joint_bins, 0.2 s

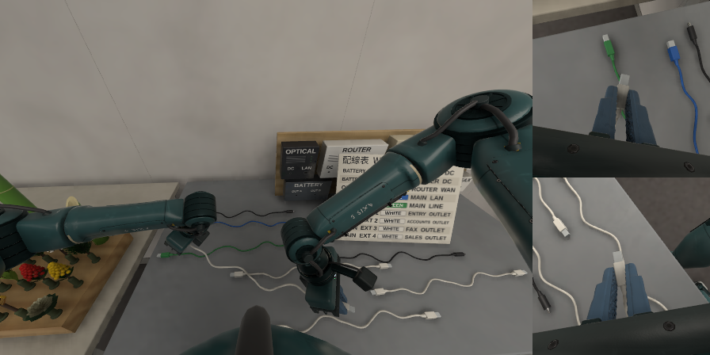R joints 106 18 -129 126 -78 81 30, 256 -174 882, -20 -48 -85, -92 38 0, 12. L joints 74 39 -92 116 -128 109 -42, 426 215 886, 25 47 -85, 89 -46 1, 12. Torso joints 391. Base. Camera 116 -4 1333, 80 -4 -60, -5 -100 0

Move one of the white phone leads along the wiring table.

133 137 121 133 113 130 104 1 137 124 114 139 152 136 175 0 128 128 128 128
